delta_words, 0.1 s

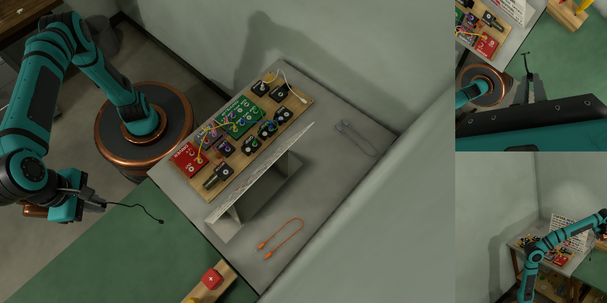R -367 668 179, 22 97 2, 8 0 -100, 11. Camera 1019, -6 90 43, 100 7 0

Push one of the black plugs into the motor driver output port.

R right 0 close 10
